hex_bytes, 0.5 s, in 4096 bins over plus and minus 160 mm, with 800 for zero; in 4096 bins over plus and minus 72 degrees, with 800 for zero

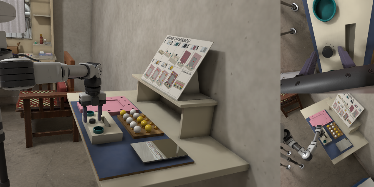R -186 431 999, 0 100 0, 88 0 47, 55. Base. Camera 501, 2 28 96, 100 -7 0

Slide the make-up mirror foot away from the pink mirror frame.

7F986C6827FF800887360800800800
